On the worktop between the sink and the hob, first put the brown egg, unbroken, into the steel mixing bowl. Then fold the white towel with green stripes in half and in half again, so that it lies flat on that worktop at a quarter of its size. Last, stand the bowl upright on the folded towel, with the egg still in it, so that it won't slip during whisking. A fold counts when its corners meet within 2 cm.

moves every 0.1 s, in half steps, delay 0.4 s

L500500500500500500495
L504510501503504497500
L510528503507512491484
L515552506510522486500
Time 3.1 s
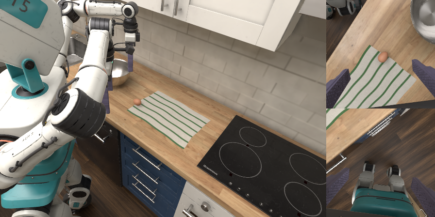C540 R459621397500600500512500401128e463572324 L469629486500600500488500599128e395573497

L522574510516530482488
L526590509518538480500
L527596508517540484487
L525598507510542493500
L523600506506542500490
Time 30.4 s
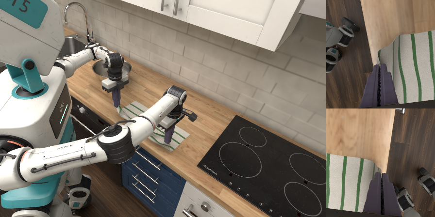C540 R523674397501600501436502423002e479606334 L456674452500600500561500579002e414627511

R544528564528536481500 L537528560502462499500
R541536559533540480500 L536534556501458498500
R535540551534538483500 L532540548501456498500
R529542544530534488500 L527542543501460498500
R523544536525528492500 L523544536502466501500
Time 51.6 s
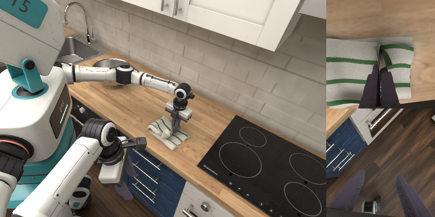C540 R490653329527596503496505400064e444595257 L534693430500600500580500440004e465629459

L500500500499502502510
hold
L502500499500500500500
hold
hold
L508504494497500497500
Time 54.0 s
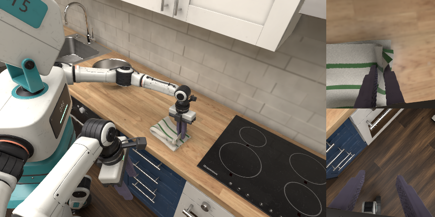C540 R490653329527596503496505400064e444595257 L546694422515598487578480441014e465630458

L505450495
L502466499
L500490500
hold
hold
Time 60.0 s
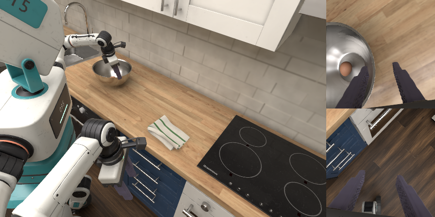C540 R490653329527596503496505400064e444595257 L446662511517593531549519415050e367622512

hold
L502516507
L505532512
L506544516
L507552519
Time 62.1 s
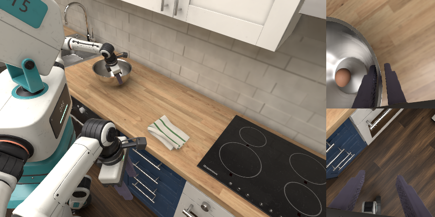C540 R490653329527596503496505400064e444595257 L448680519517593533548521415017e362620510

hold
L501478498e506506502
L504456495e507510504
L511440484502504501500
L520438464504510501500
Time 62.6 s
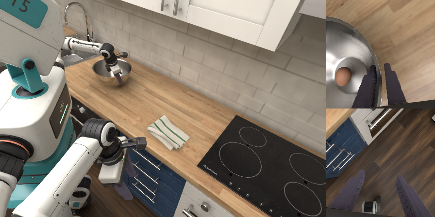C540 R490653329527596503496505400064e444595257 L448680519517593533549521415017e362620510

L536454439504518501500
L547474422504522501500
L551486415502522501500
L552490413502522501500
L552490413502524501500
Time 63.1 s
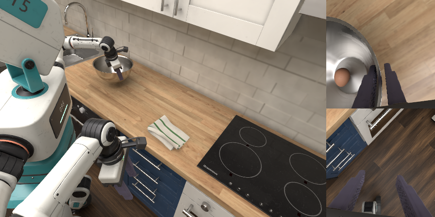C540 R490653329527596503496505400064e444595257 L450669515519593531546519413017e366621511

L552490413502524501500
L552490413502524501500
L552490411502524501500e601494487
L552490413502524499500
L553492413502524499500
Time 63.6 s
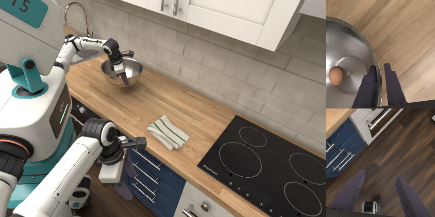C540 R490653329527596503496504400064e444595257 L464665492524593527527520406017e388621515

L553496413502524499500
L555496414502524499500
L555498414502524499500
L555500414502524499500
L555500414502526499500e574492450
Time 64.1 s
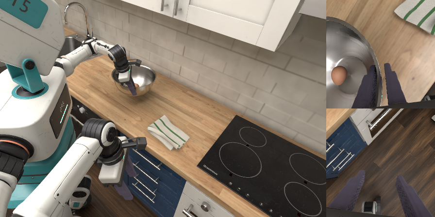C540 R490653329527596503496504400064e444595257 L478663468530593520505520402017e414621511

L553500415502526499500e570488445
L555500416502524499500
L554502420502524499500
L550506425502522499500
L546508432503520497500
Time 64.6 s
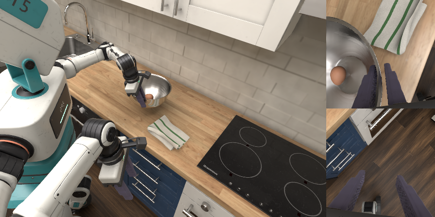C540 R490653329527596503496504400064e444595257 L494663444533593513482519404017e437620499

L543510437503520497500
L540512445503518497500
L536512454503514497500
L526510466502510499500
L516504482502506499500
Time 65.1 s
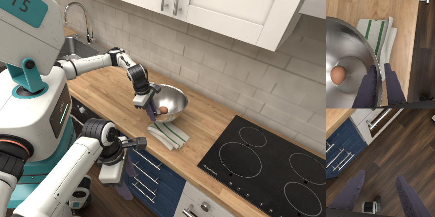C540 R490653329527596503496504400064e444595257 L508665422535594505461519410017e452620484

hold
hold
L498498501503500497500
hold
hold
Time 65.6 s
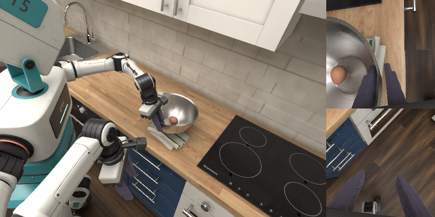C540 R490653329527596503496505400064e444595257 L516669411535594501450519415017e458622475

L493504496
L486512492
L480516488505500497500
L479514488
L480514488
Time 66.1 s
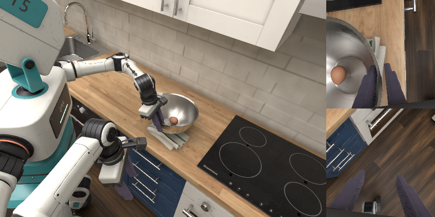C540 R490653329527596503496505400064e444595257 L516669411536593501450520416017e458622476

L480514488
L484516491
L488516492
L493516496
L496514499
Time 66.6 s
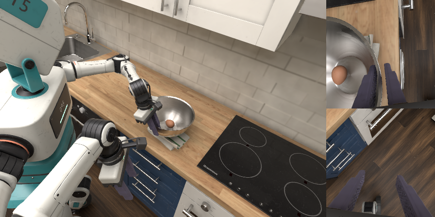C540 R490653329527596503496505400064e444595257 L511673408537593502451521416017e458624475

L498508499
hold
hold
hold
hold
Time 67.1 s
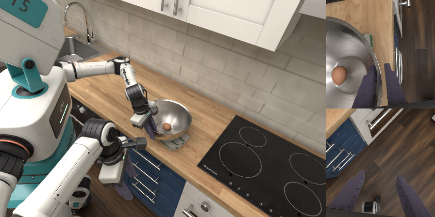C540 R490653329527596503496505400064e444595257 L508678406537593502450521416017e459626475

hold
L499500502500500500528
hold
hold
L500498500
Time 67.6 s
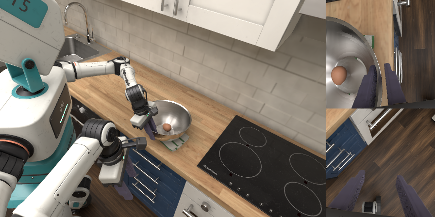C540 R490653329527596503496505400064e444595257 L508679406537593502450521416017e459626475

hold
hold
L496492499
L490476499
L484458500
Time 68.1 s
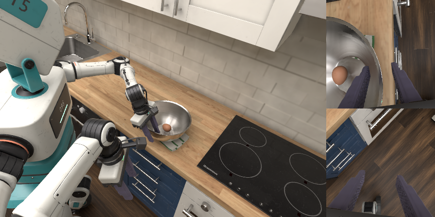C540 R490653329527596503496505400064e444595257 L508678406536593501450521416045e458627475

L479444500
L471438498
L464436496
L451444488e496446501
L431460481e494438498
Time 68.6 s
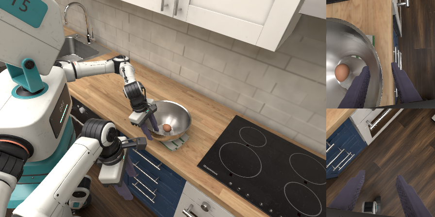C540 R490653329527596503496505400064e444595257 L506673406537593502450521416045e458624475

L416474474e491432493
L409482470e498448485
L411486471e500454479
L416488472e496448476
L429490478e496456476
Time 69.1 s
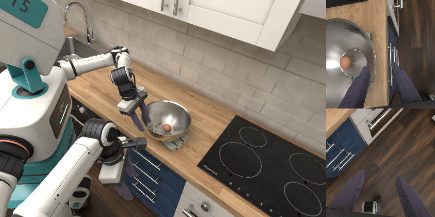C540 R490653329527596503496505400064e444595257 L494658403537593502451521416045e458612475

L449494483e502476480
L470496489e502488486
hold
hold
hold
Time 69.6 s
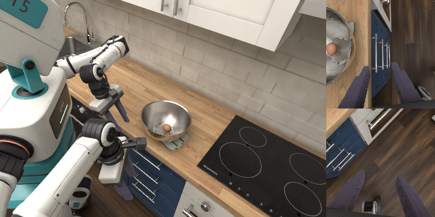C540 R490653329527596503496505400064e444595257 L471654396537593502451522416045e457598469

hold
hold
hold
hold
hold
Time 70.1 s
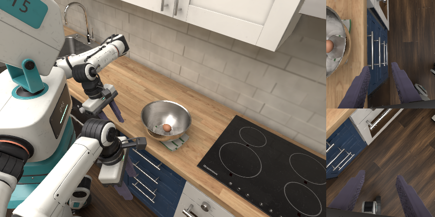C540 R490653329527596503496505400064e444595257 L467654395537593502450521416045e457596467

hold
hold
hold
hold
hold
